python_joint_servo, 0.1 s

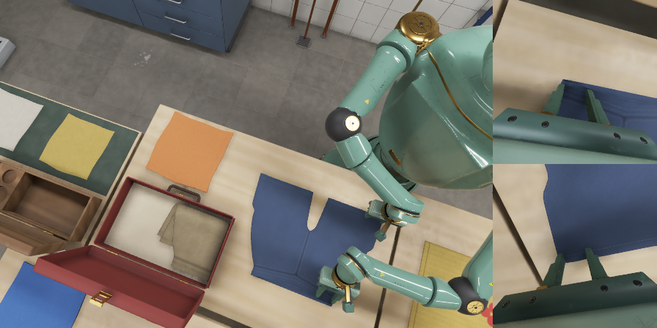R joints 95 -17 -112 91 108 -83 94, 304 135 14, 0 0 -100, 64 -76 0, 40. L joints 59 34 -62 93 64 -113 125, 582 260 18, 39 32 -86, 64 -77 0, 40. Torso joints 284. Base. Camera 748 37 1060, -14 -25 -96, -87 49 0
right.servo_j([1.652, -0.292, -1.959, 1.594, 1.887, -1.441, 1.633])
right.gripper.move(0.040)
left.servo_j([1.032, 0.601, -1.089, 1.624, 1.120, -1.967, 2.179])
left.gripper.move(0.040)
torso.move(0.284)
base.move(0.000, 0.000, 0.000)

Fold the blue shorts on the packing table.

right.servo_j([1.647, -0.293, -1.963, 1.591, 1.881, -1.437, 1.632])
right.gripper.move(0.037)
left.servo_j([1.031, 0.601, -1.087, 1.621, 1.123, -1.959, 2.175])
left.gripper.move(0.037)
torso.move(0.283)
